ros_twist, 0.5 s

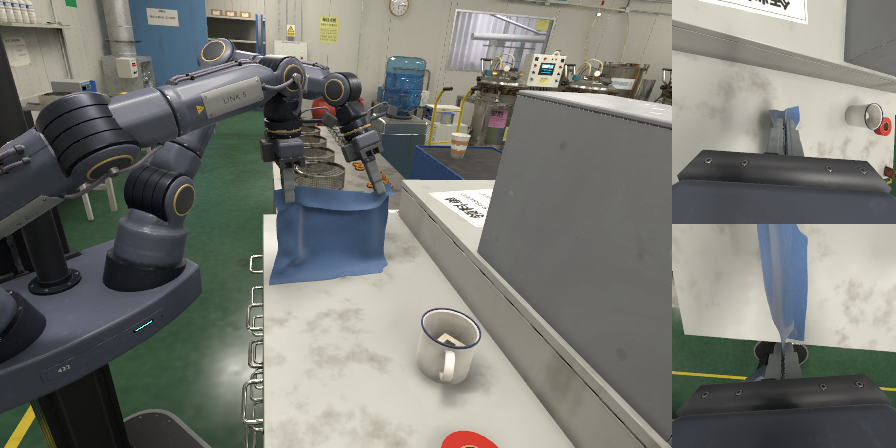R 318 322 173, 4 6 -100, 82 -57 0, 3. L 432 493 172, 48 5 -87, 65 -69 32, 3. Camera 790 -213 456, -50 75 -43, 82 57 6

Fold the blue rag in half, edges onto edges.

right_twist: {linear: {x: -0.090, y: 0.075, z: -0.078}, angular: {x: 0.00, y: 0.00, z: 0.00}}
right_gripper: {position: 0.000}
left_twist: {linear: {x: -0.088, y: 0.073, z: -0.077}, angular: {x: 0.04, y: 0.18, z: 0.07}}
left_gripper: {position: 0.006}
